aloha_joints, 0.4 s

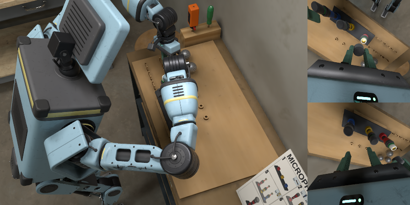R joints 135 41 -85 112 101 -93 43, 470 -152 234, 18 8 -98, -48 88 -1, 50. L joints 150 17 -111 90 -49 72 -103, 482 8 227, -6 -22 -97, -24 95 -20, 30. Torso joints 406. Base. Camera 144 -822 1291, 17 54 -83, 92 -38 -6
[2.621, 0.294, -1.932, 1.573, -0.849, 1.248, -1.806, 0.28, 2.351, 0.720, -1.483, 1.957, 1.758, -1.616, 0.756, 0.45, 0.406, 0.000, 0.000, 0.000]

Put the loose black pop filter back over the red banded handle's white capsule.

[2.661, 0.188, -1.991, 1.565, -0.919, 1.311, -1.733, 0.01, 2.351, 0.720, -1.483, 1.959, 1.758, -1.615, 0.755, 0.45, 0.406, 0.000, 0.000, 0.000]
